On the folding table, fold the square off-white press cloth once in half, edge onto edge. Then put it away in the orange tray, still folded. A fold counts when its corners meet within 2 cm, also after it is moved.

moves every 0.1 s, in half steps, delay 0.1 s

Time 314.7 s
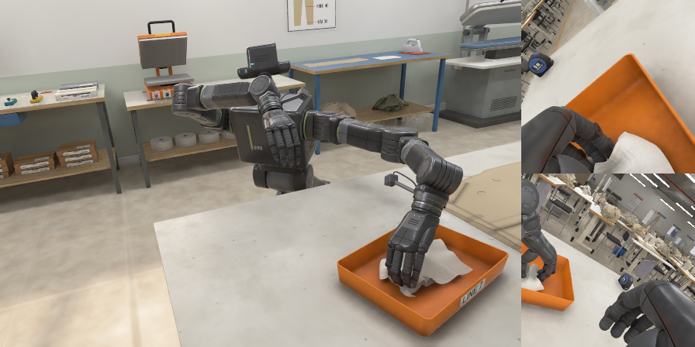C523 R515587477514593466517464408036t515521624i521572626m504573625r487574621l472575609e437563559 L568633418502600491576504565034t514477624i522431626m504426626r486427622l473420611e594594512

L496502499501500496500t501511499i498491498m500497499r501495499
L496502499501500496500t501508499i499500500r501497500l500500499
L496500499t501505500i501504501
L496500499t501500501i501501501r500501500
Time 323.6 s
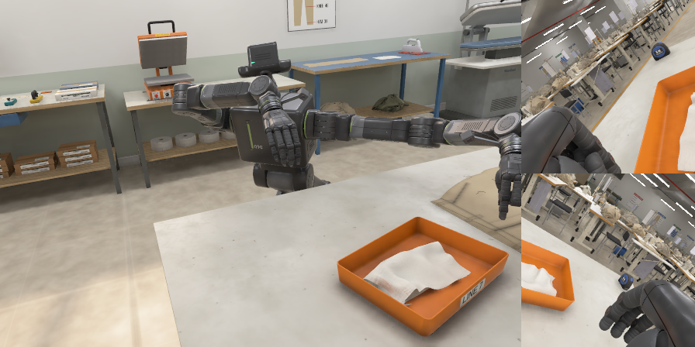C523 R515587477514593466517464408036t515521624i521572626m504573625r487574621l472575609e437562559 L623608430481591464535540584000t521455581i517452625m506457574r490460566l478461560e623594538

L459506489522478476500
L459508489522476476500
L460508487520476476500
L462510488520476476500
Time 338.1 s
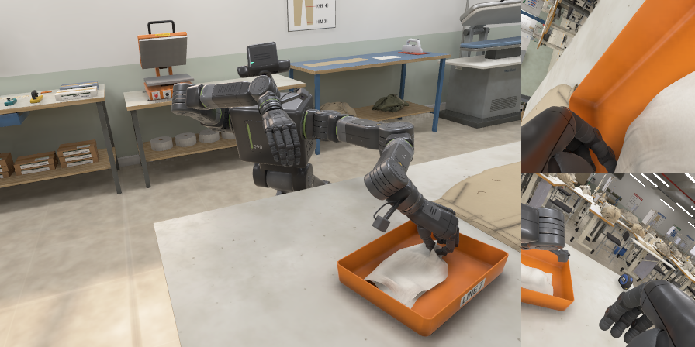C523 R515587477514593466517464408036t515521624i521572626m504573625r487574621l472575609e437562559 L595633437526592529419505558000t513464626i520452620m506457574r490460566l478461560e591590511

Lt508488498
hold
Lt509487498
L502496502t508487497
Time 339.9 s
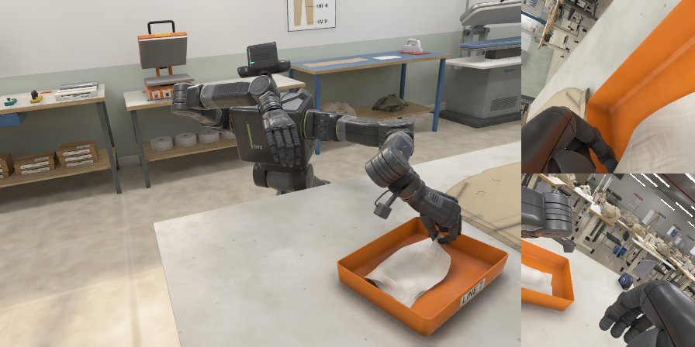C523 R515587477514593466517464408036t515521624i521572626m504573625r487574621l472575609e437562559 L595625437527592529419505558000t513464627i520451620m506457574r490460566l478461560e591587511

L479494520
L479494522
L479494522
L479494520
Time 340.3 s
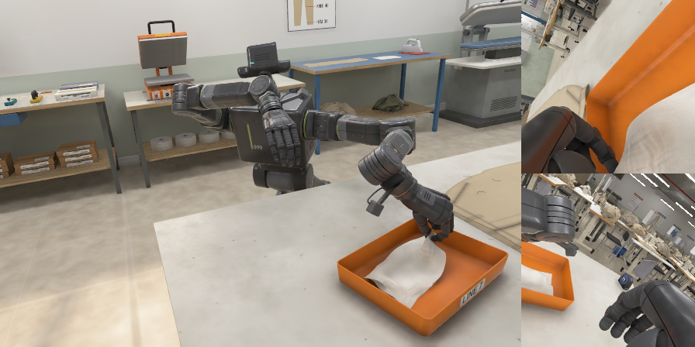C523 R515587477514593466517464408036t515521624i521572626m504573625r487574621l472575609e437562559 L591625440527592529419506558000t513464627i520451620m506457574r490460566l478461560e593586513

L484496515
L490496510502500500500
hold
hold
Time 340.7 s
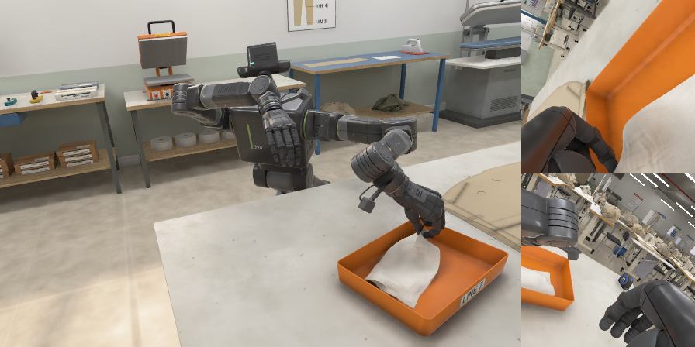C523 R515587477514593466517464408036t515521624i521572626m504573625r487574621l472575609e437562559 L589625442527592529419505558000t513464627i520451620m506457574r490460566l478461560e593586513

hold
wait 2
L507502497498500498500
L515508489497500497500
L519512486497500495500
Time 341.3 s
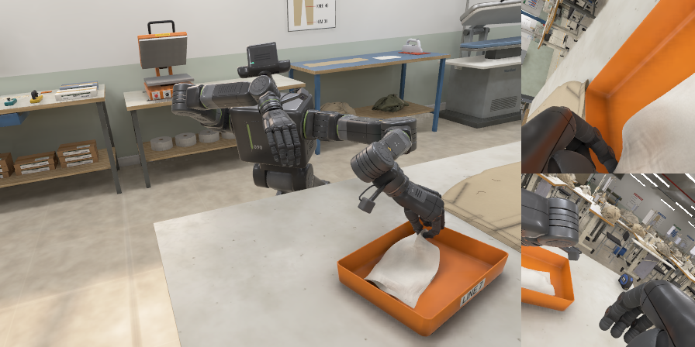C523 R515587477514593466517464408036t515521624i521572626m504573625r487574621l472575609e437562559 L590625442527592529419506558000t513464627i520451620m506457574r490460566l478461560e593587513

L517514487497500495500
L512518490
L507522495
L504524499498500500500
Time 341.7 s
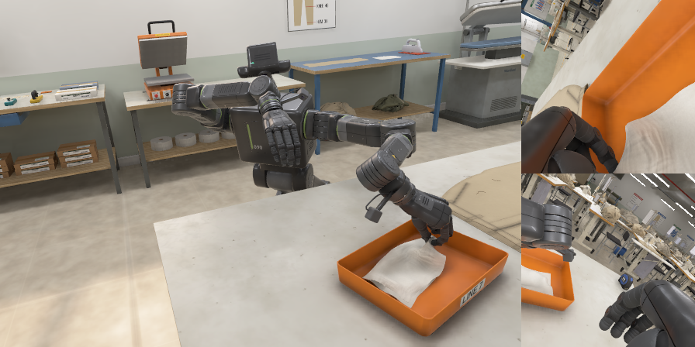C523 R515587477514593466517464408036t515521624i521572626m504573625r487574621l472575609e437562559 L593629439529592528419508558000t513464627i520451620m506457574r490460566l478461560e592588512

L502520500
L500512502
hold
Lt504487497
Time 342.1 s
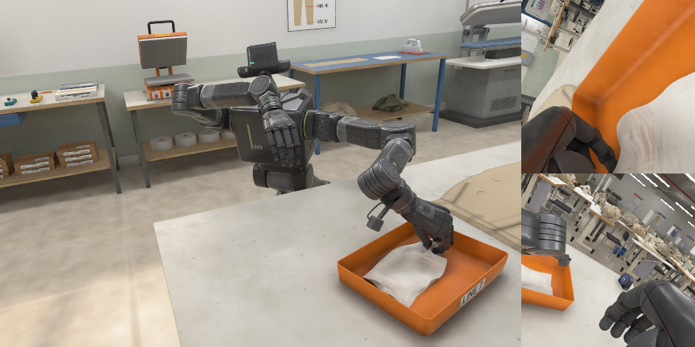C523 R515587477514593466517464408036t515521624i521572626m504573625r487574621l472575609e437562559 L593633438529592527419509558000t513463627i520451620m506457574r490460566l478461560e593590512

Lt505487497
Lt505504501i501495503
Lt507505501i500490504
Lt508506501i500488504
Lt509506500i500488504
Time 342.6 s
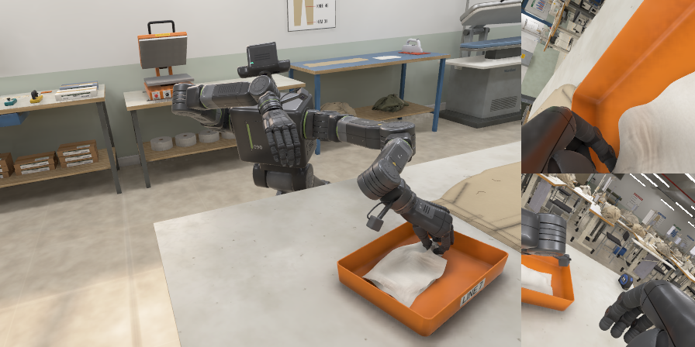C523 R515587477514593466517464408036t515521624i521572626m504573625r487574621l472575609e437562559 L593633438529592527419509558000t513464627i520446623m506457574r490460566l478461560e592590512

Lt509506500i500488503
Lt509505500i500489502
Lt508503501i500492500
Lt507501502i500492500
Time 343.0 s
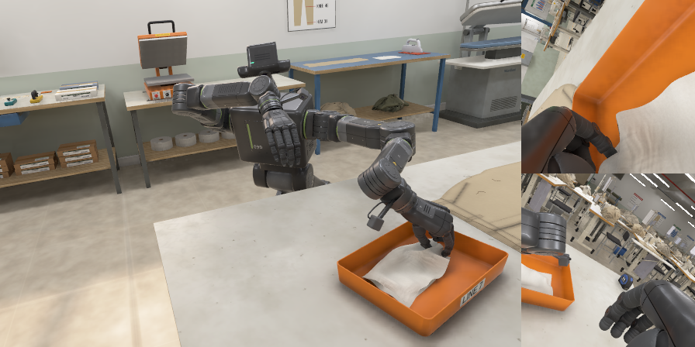C523 R515587477514593466517464408036t515521624i521572626m504573625r487574621l472575609e437562559 L594633438529592527419509558007t515466626i520431627m506457574r490460566l478461560e592590512

Lt507497501i500491500
L500504502t506497500i500491500
Lt505496499i501491499
Lt504495499i501491499
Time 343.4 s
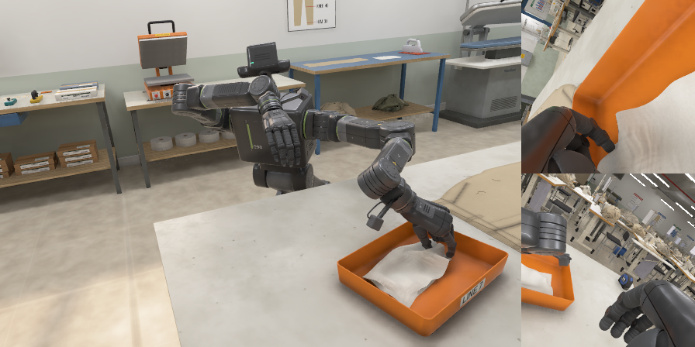C523 R515587477514593466516464408036t515521624i521572626m504573625r487574621l472575609e437562559 L593632438529592527419509558012t515464627i520418627m506457574r490460566l478461560e592590512

Lt502495499i501492499
Lt501496499
Lt501497499
L501502504t501498500
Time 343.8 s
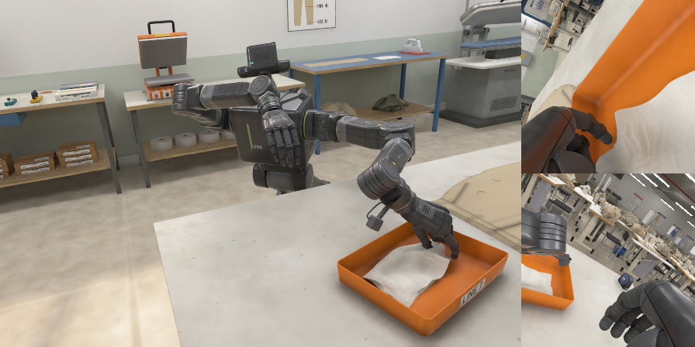C523 R515587477514593466516464408036t515521624i521572626m504573625r487574621l472575609e437562559 L593633438529592527419509558013t514461626i521410626m506457574r490460566l478461560e592590512

Lt502499500
L501490504t503499500
L501472504t504500500
L503448505499502504500t505501500
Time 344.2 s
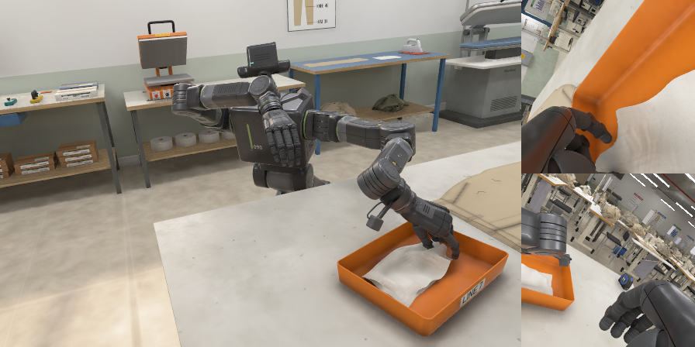C523 R515588477514593466517464408036t515521624i521572626m504573625r487574621l472575609e437562559 L593632438529592527419509558011t516459626i521409625m506457574r490460566l478461560e592590512

L505430507498502510500t506501500
L514424509496504518500e517470514
L526434512496504526500t503500500e528472522
L544450514496506530500
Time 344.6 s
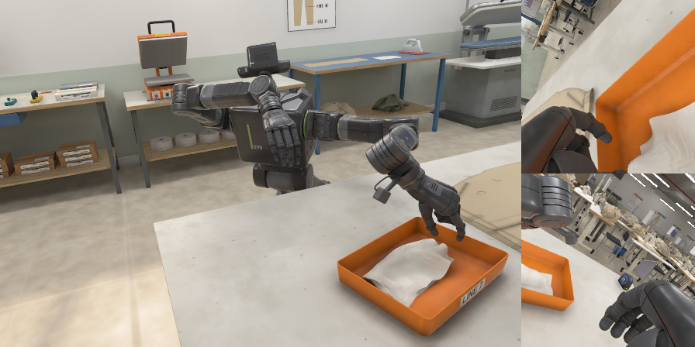C523 R515587477514593466517464408036t515521624i521572626m504573625r487574621l472575609e437562559 L596617439519595525420500560012t522460626i521409625m506457574r490460566l478461560e597584515

L559468511495506534500
L569484511495506534500
L572490509493506531500
L565494510494506527500
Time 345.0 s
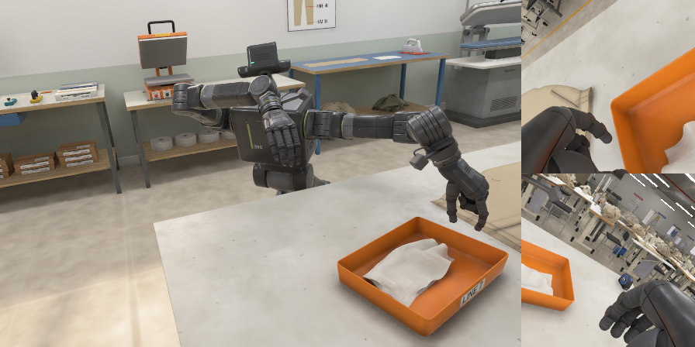C523 R515587477514593466517464408036t515521624i521572626m504573625r487574621l472575609e437562559 L607614441499598521424486563012t523460626i521409625m506457574r490460566l478461560e604584520

L558496508495506523500
L545498508496504520500
L533498507497502514500
L522498505498502508500
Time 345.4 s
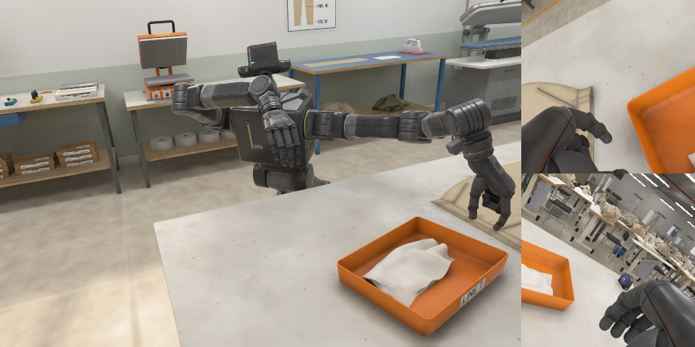C523 R515587477514593466517464408036t515521624i521572626m504573625r487574621l472575609e437562559 L618613442484597518429475566012t523460626i521409625m506457574r490460566l478461560e609585525

hold
hold
hold
L503498503493504505500
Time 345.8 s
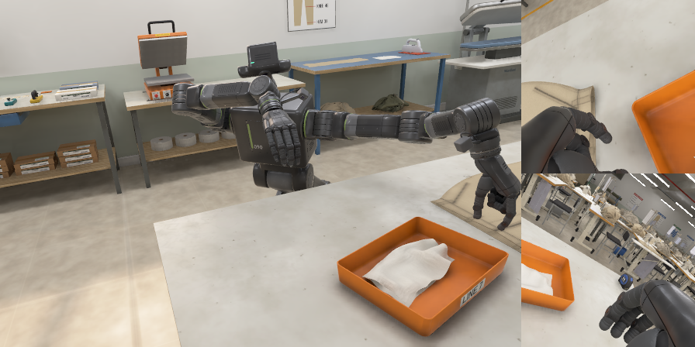C523 R515587477514593466517464408036t515521624i521572626m504573625r487574621l472575609e437562559 L620613442482597518430474567012t523460626i521409625m506457574r490460566l478461560e610585525

L510498500484510507500
L516500499477516509500
L519500498475518511500
L521500496473520513500
